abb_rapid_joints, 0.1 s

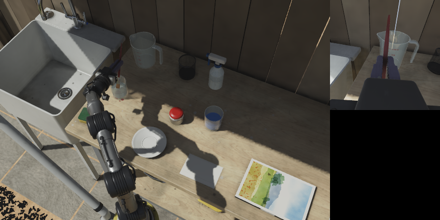R joints -50 11 51 65 -110 43 129, 526 385 171, 96 14 -26, 14 -99 0, 8. Camera -235 -322 1293, 47 30 -83, 48 -88 -5
MoveAbsJ [-49.8,10.7,51.2,65.1,-109.8,42.9,129.1], vmax, fine, tool0;
g_MoveTo 8.5;

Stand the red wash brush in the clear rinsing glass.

MoveAbsJ [-49.9,10.8,51.9,65.0,-110.4,43.2,130.1], vmax, fine, tool0;
g_MoveTo 6.0;
